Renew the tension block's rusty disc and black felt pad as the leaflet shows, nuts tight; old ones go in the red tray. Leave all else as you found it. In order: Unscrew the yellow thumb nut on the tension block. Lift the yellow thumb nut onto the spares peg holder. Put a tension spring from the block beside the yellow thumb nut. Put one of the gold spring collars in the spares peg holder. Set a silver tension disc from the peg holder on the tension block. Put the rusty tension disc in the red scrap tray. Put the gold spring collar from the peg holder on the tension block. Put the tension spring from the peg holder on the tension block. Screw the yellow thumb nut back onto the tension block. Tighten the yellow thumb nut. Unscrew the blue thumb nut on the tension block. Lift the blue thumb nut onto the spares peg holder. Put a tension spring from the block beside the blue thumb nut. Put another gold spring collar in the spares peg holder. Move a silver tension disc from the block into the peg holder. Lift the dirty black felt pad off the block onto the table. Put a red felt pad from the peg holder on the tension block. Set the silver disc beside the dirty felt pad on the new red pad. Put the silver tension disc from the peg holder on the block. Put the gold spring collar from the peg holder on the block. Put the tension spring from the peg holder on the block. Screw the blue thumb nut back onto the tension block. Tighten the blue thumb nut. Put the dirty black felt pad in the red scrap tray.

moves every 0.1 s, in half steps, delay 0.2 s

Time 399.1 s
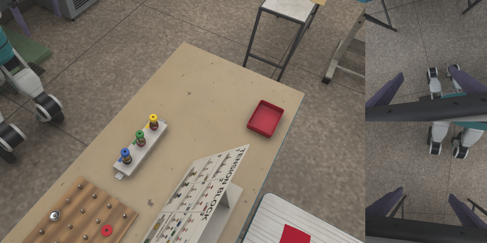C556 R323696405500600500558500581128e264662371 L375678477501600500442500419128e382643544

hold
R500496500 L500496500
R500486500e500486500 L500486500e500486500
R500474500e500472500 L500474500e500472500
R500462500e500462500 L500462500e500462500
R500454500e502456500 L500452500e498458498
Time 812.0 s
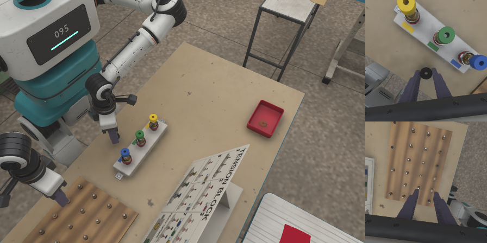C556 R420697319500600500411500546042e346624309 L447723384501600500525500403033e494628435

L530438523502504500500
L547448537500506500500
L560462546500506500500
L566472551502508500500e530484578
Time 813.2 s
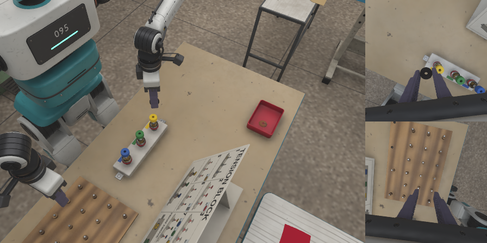C556 R420697319500600500411500546042e346624309 L483700407503600501509500400033e507618475

L589504526500512492500
L589506526500512492500
L587506523500512492500e497506530
L583504522500512492500e496502526
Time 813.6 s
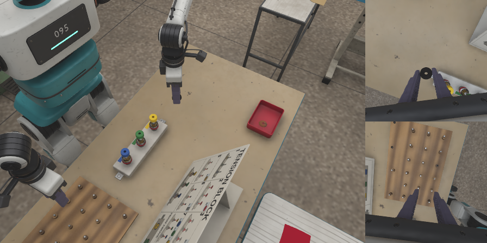C556 R420697319500600500411500546042e346624309 L503701413508600500499500400033e508621486

L585502523500512490500
L587504521500512492500
L590508520500512492500
L591510516500514492500
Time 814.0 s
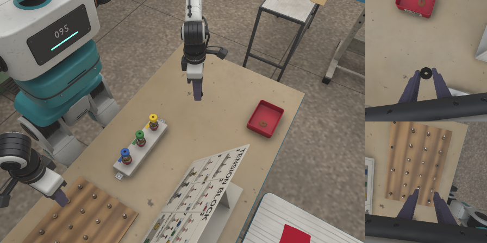C556 R420697319500600500411500546042e346624309 L522702418514599499490500401033e507622492

L590510510498514489500
L589510503498514489500e503508495
L590512499498512489500e503508486
L591516495496512489500e506514483
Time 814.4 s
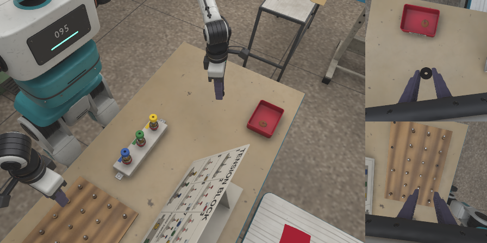C556 R420697319500600500411500546042e346624309 L542704421519598496480500402033e508626494

L588516493497514487500
L584514490497514487500
L578518491496512489500
L574516492496512491500
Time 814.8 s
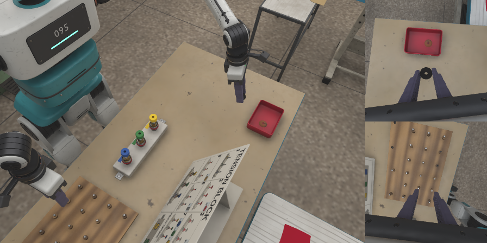C556 R420697319500600500411500546042e346623309 L562708420526596493470501405033e509629490

L569512493496510491500
L563512493496510491500
L555512492496508491500
L547512492497506493500
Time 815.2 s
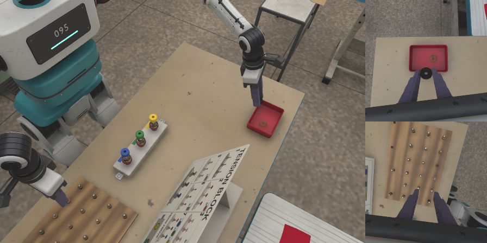C556 R420697319500600500411500546042e346624309 L578711418531594488462501408033e510634484

L536514494499506496500
L526520493498504498500
L517522496498502498500
L511520496
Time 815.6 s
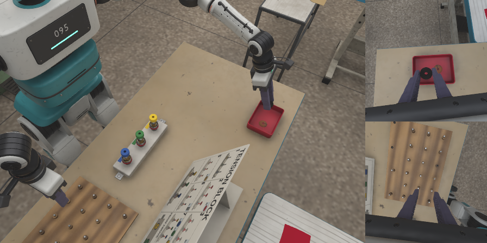C556 R420697319500600500411500546042e346624309 L587714417533593485457501410033e510639478

L505514497
L503508497
L502504498
hold
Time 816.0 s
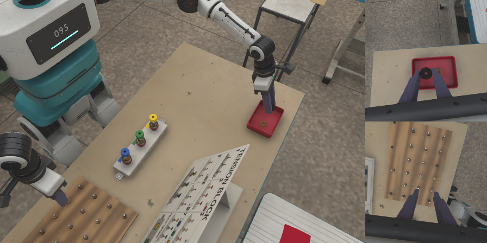C556 R420697319500600500411500546042e346624309 L589718416534593484457501410033e510642474

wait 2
L500502500
L500506500
L500514500
L500520500
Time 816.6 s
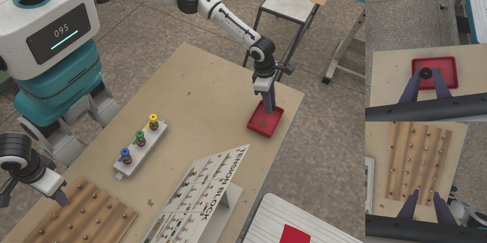C556 R420697319500600500411500546042e346624309 L590719416534593484457501410033e510643474

L500524500
L502524502
L502524502
L500522502e498504498
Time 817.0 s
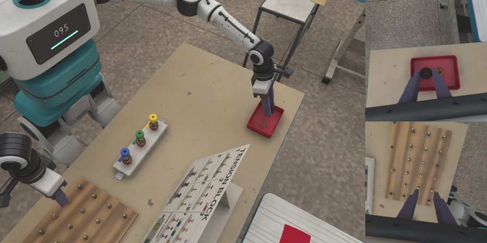C556 R420697319500600500411500546042e346624309 L590723416534593484457501410033e510645473

L500518500
L500512500
L500508500
hold
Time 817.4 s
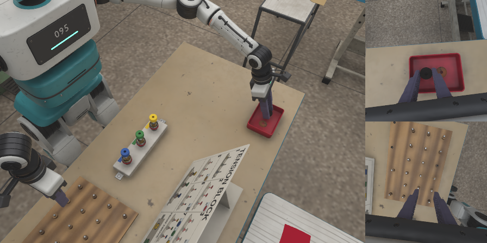C556 R420697319500600500411500546042e346624309 L590728416534593484457501410033e509647472

L500502498
hold
hold
hold
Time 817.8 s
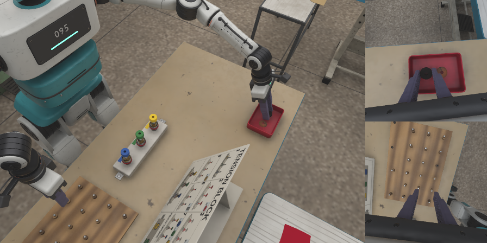C556 R420697319500600500411500546042e346624309 L590729416534593484457500410033e509647471

L500500502500500500515
L500500502500500500506
hold
hold
hold
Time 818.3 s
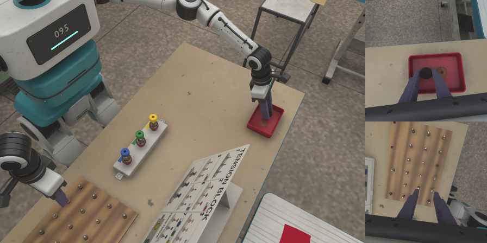C556 R420697319500600500411500546042e346624309 L590729416534593484457501410033e509647471

hold
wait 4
L500498500
L500494500
L498488502
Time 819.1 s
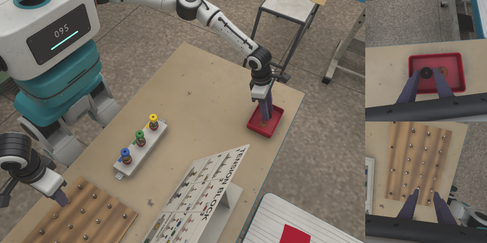C556 R420697319500600500411500546042e346624309 L590729416534593484457501410039e509647471

L495480503
L495472505
L492464507
L489456506
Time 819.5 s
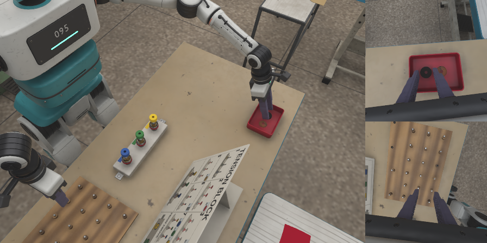C556 R420697319500600500411500546042e346624309 L589726417534593484456501410039e510646473

L486448509
L477448511500498502506
L468452514502496502500e498464536
L466460515502498502504e496464536
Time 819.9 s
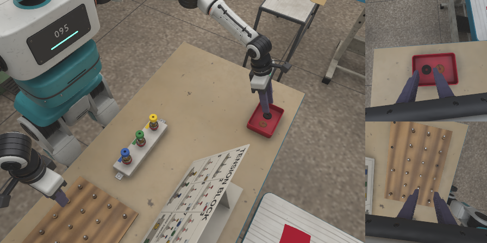C556 R420697319500600500411500546042e346624309 L587717418535592484457501410039e510640480

L468466514501498504500
L473474510501498504500
L478480507502498502500
L485484505502498502500
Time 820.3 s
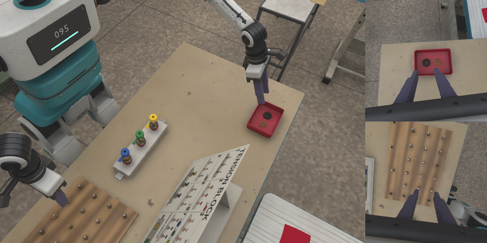C556 R420697319500600500411500546042e346624309 L580707421533593485459501409045e510633488

L491490504
L494496501
hold
hold
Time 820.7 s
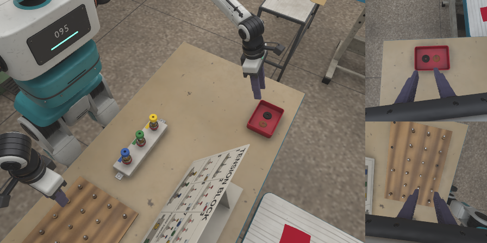C556 R420697319500600500411500546042e346624309 L576704423532594487460501408043e509631490

hold
hold
L500500500
hold
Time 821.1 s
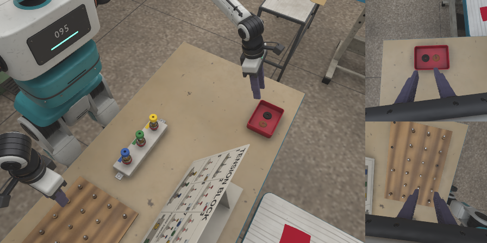C556 R420697319500600500411500546042e346624309 L576703423532594487460501408043e509630491

hold
hold
hold
hold
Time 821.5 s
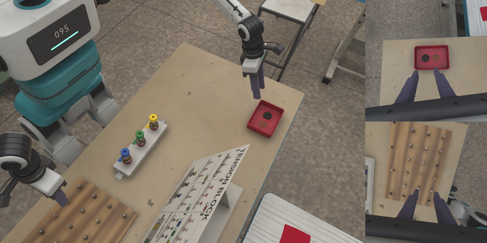C556 R420697319500600500411500546042e346624309 L576703423532594487460501408043e509630491

done
